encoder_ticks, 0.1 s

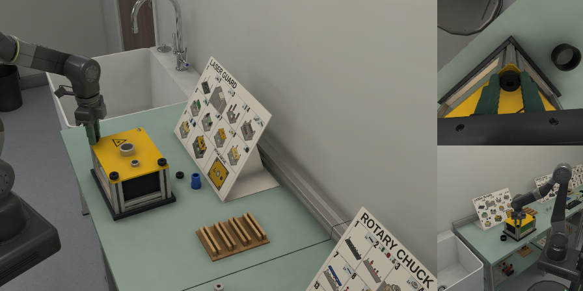R joints -7 13 110 0 57 -117, 390 -25 1026, 0 0 -100, 83 56 0, 25. Torso joints 477. Base. Camera -313 -1235 1923, 59 58 -57, 69 -72 -1
1969,2198,3296,2048,2700,719,25,477,0,0,2048

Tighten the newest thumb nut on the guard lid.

1968,2197,3296,2049,2701,988,0,477,0,0,2048
